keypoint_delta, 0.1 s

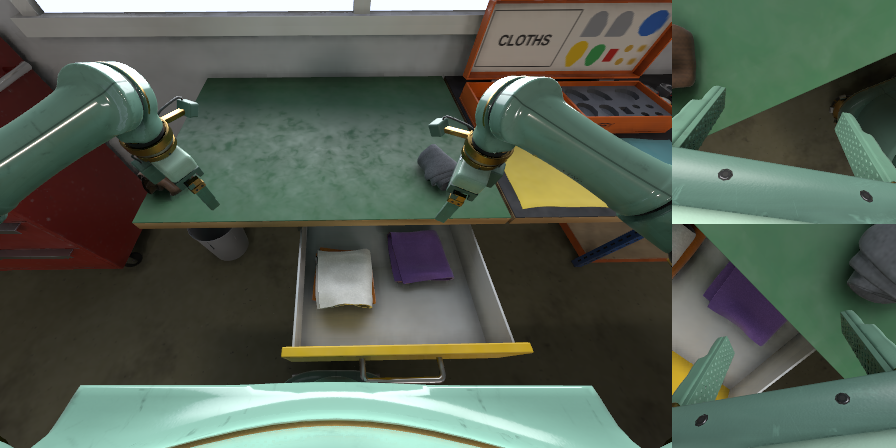R 239 398 324, -1 100 10, 47 -8 88, 98. L -290 380 331, -2 99 14, 78 10 -62, 101. Base. Head 0 57. Camera 1279, 0 84 54, 100 0 0

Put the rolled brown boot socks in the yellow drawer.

R507496528481499507516499495 L474500521509499510487498495 E501500
